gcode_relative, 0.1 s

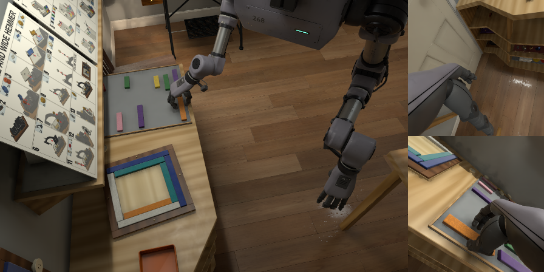R 77 -367 832, 0 0 -100, 64 -77 0, 32, tips 15 23 124, 23 71 125, 5 70 125, -11 40 66, -27 38 59. L 224 299 915, -38 0 -92, -92 -1 38, 96, tips 15 12 123, 26 -105 124, 5 -106 125, -16 -106 122, -40 -102 103. Base. Camera 809 162 1881, -49 -28 -82, -47 88 -3

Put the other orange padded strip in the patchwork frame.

T1 G91 G1 X0.1 Y-0.5 Z-2.4 A0.0 B0.0 C0.0 S32.0
